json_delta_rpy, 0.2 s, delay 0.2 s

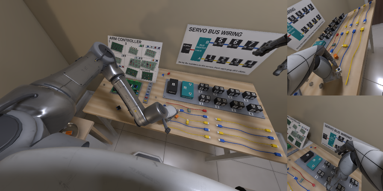R 584 -367 389, -5 29 -95, 99 17 0, 104, tips 9 -10 133, 25 112 135, 6 113 135, -11 113 131. L 412 -70 29, 2 -2 -100, -75 66 -3, 13, tips 15 -30 134, 17 -71 135, 7 -47 80, -11 -43 71. Base. Head 14 54. Camera 126 15 648, 56 15 -82, 25 -97 0

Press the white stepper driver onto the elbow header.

{"right": {"position": {"x": -0.3, "y": 0.4, "z": 0.3}}, "left": {"position": {"x": -0.6, "y": -0.3, "z": -2.5}, "grip": 0.00, "thumb": {"thumb_x": 0.0, "thumb_y": -3.0, "thumb_z": 0.0}, "index": {"index_x": 0.0, "index_y": 4.0, "index_z": 0.0}}}
